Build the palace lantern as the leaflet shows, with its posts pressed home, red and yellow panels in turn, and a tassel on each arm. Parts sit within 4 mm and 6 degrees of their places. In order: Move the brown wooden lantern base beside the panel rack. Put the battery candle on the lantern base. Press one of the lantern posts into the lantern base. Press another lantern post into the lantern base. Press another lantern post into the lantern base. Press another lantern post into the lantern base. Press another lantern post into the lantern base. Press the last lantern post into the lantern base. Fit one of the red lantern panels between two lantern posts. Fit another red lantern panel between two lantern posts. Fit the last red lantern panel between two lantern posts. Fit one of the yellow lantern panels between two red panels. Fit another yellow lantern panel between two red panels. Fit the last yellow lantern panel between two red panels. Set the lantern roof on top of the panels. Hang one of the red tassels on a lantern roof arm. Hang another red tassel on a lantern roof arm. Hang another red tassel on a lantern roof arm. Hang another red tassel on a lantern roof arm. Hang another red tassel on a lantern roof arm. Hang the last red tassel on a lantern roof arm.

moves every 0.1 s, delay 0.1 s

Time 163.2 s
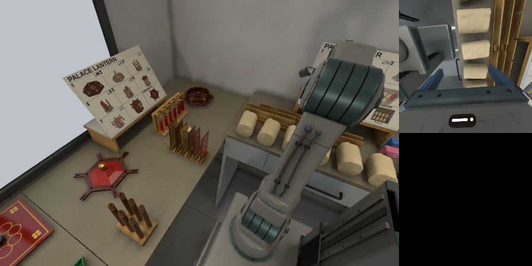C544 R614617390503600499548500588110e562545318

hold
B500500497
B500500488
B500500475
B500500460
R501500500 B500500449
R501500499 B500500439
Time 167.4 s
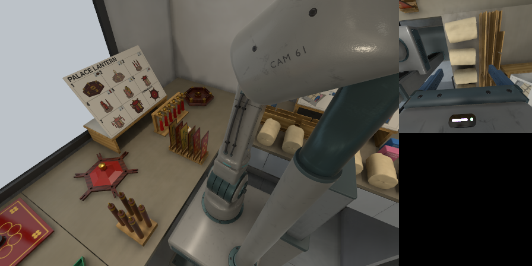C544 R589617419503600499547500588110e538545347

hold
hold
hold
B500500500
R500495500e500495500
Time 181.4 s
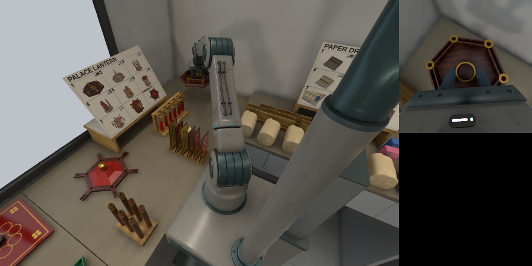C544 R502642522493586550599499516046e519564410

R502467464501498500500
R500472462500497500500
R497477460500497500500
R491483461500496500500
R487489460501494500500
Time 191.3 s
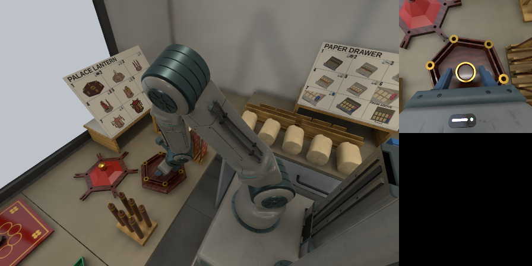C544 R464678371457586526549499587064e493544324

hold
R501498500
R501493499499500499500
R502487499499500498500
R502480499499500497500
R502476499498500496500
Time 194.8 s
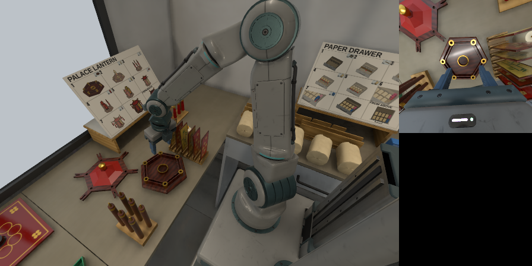C544 R468645373491599507567501574064e537529346

R505481512496518497500
R505484512496517497500
R505486512496517497500
R506489511497517497500
R505491511496518497500
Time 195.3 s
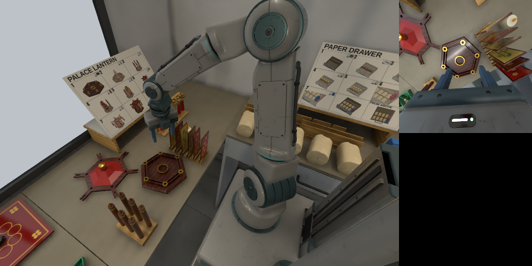C544 R470636378497600502587501550064e538528344

R506495512496518497500
R506498514497518497500
R506499515498518499500
R506500515498518500500
R506500516498518500500
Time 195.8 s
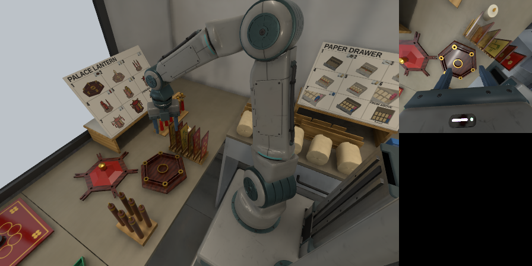C544 R473634384501600496598500520064e537529347

R506500517498518500500
R507500517499518500500
R507500517499518500500
R507500518499518500500
R507500519498518500500
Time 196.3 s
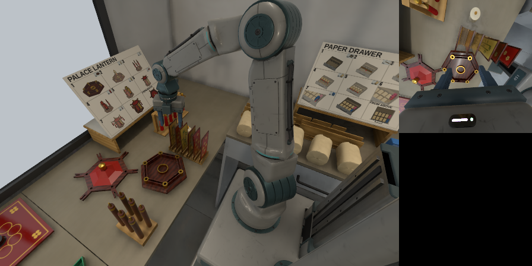C544 R476633392499600493599500488064e537530350

R508500519498518501500
R508500519498517501500
R506500516499514500500
R504499511500510500500
R502500505500505500500
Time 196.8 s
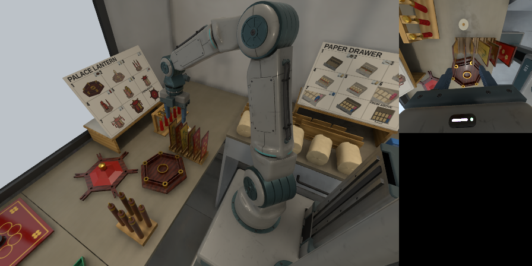C544 R479633401496600491591500459064e537531354

hold
hold
hold
hold
hold
R505500511499501500503
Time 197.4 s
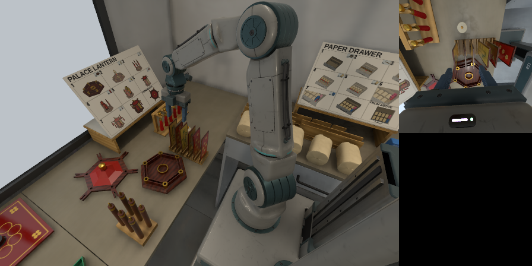C544 R480633403496600491590500455064e537531354

R510500523498501501494
R516503534496501502500
R518507537496501502497
R516512534495502502500e507515530
R512516528495502502500
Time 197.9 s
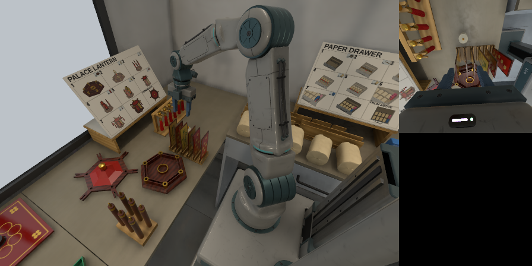C544 R485634414494599487589500454055e538535362

R509519518496502502500
R505521509498501502500
R502526504499500501500
R501531504499500501497
R501537503499500501507
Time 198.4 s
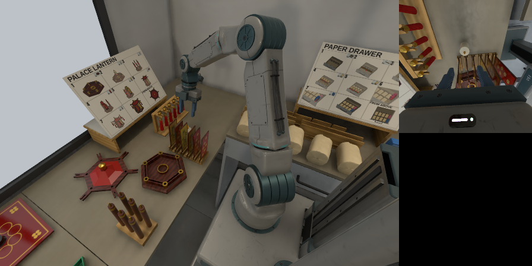C544 R489644422490598481588500452055e540541373

R501539502499500501500
R500534500
R500525500
R500512500500500500500
R500504500
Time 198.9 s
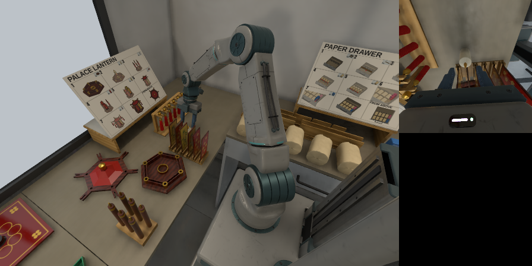C544 R490662423489597479588500452052e538548381

hold
hold
hold
hold
R500503500
R501508500500500500503
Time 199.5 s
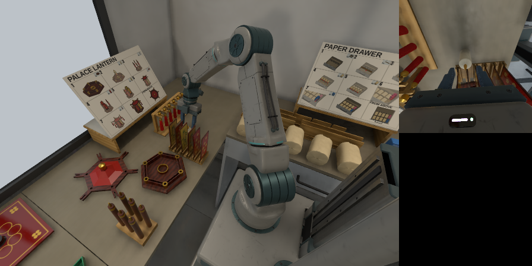C544 R490663423489597479588500452052e538549382

R501513499
R501516499500500500495e501508509
R500518498
R500518499
R499514499
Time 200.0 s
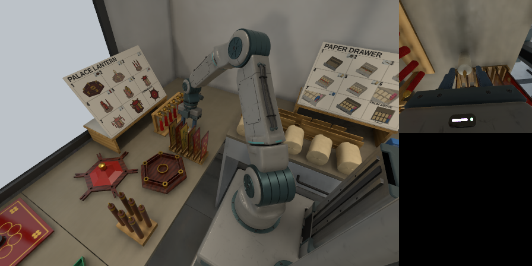C544 R490670423489597479588500452050e538552385

R499510499
hold
hold
R500500500
R501500500500500500489
hold
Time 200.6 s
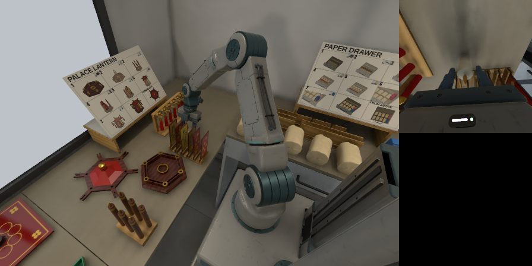C544 R490673423489597479588500452050e537554387

R500500500
hold
R500500500500500500461
hold
hold
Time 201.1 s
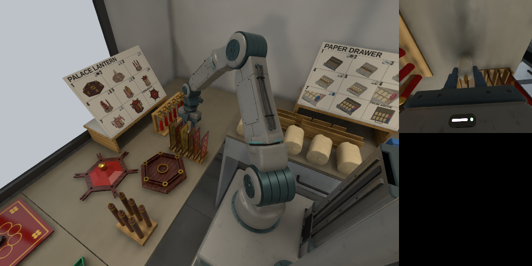C544 R490674423489597479588500452034e537554387

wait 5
R500490500
R500478501
R500465501
R500458500
R500454501
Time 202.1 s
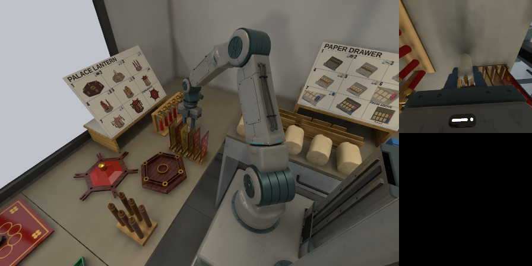C544 R490666423489597479588500452034e538550383

R501453501
R500454501e509485483
R499454498499499500500
R497452495500497500500
R494452490500495500500
